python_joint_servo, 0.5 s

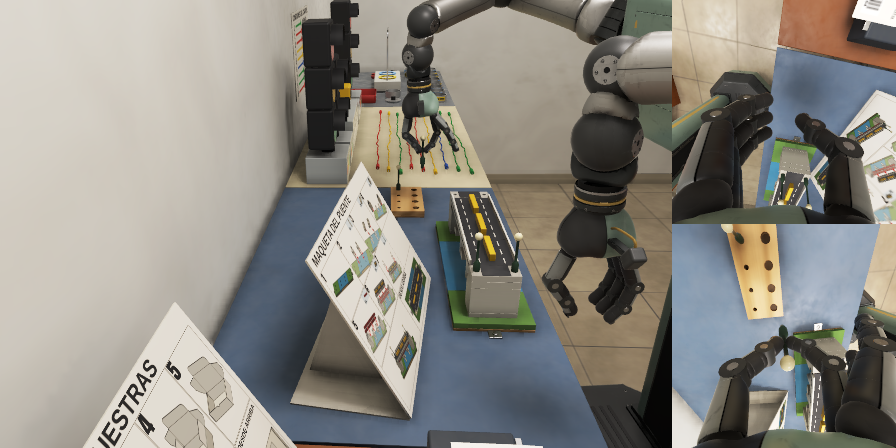R joints 117 56 -124 103 -79 15 -41, 489 -369 191, -8 0 -100, -99 11 8, 1, tips 0 -9 145, 23 83 143, 0 9 146, -23 83 143. L joints 130 73 -131 123 -84 10 -43, 391 391 203, -6 0 -100, 100 0 -6, 25, tips 0 22 145, 23 -21 147, 0 -21 147, -23 -21 147. Torso joints 718. Base. Camera 735 1024 636, -1 -90 -43, -100 3 -3
right.servo_j([2.038, 0.983, -2.170, 1.794, -1.374, 0.258, -0.714])
right.gripper.move(0.001)
right.move_thumb(0.000, -0.009, 0.145)
right.move_index(0.023, 0.083, 0.143)
right.move_middle(0.000, 0.009, 0.146)
right.move_ring(-0.023, 0.083, 0.143)
left.servo_j([2.268, 1.266, -2.285, 2.152, -1.472, 0.183, -0.757])
left.gripper.move(0.025)
left.move_thumb(0.000, 0.022, 0.145)
left.move_index(0.023, -0.021, 0.147)
left.move_middle(0.000, -0.021, 0.147)
left.move_ring(-0.023, -0.021, 0.147)
torso.move(0.718)
base.move(0.000, 0.000, 0.000)

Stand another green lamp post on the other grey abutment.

right.servo_j([2.049, 0.911, -2.133, 2.002, -1.333, 0.273, -0.434])
right.gripper.move(0.000)
right.move_thumb(0.000, -0.004, 0.143)
right.move_index(0.023, 0.084, 0.142)
right.move_middle(0.000, 0.002, 0.143)
right.move_ring(-0.023, 0.084, 0.141)
left.servo_j([2.265, 1.265, -2.286, 2.151, -1.467, 0.181, -0.757])
left.gripper.move(0.026)
left.move_thumb(0.000, 0.023, 0.145)
torso.move(0.719)
base.move(0.000, 0.000, 0.001)
